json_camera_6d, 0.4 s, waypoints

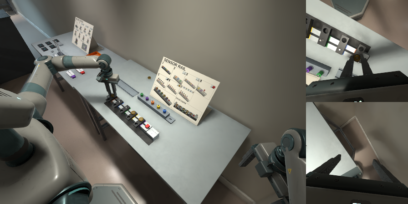R 335 277 520, 1 70 71, 7 71 -70, 128. L -281 -52 1085, 1 70 71, -98 -12 13, 27. Base. Camera 814, -1 -70 -71
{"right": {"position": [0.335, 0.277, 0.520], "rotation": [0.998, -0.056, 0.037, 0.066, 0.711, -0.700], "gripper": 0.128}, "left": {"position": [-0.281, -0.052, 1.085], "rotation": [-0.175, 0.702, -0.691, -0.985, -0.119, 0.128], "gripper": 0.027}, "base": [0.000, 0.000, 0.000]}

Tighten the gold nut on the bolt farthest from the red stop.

{"right": {"position": [0.335, 0.278, 0.520], "rotation": [0.998, -0.055, 0.041, 0.068, 0.713, -0.698], "gripper": 0.128}, "left": {"position": [-0.281, -0.052, 1.086], "rotation": [-0.924, 0.277, -0.262, -0.381, -0.657, 0.650], "gripper": 0.018}, "base": [0.000, 0.000, 0.000]}
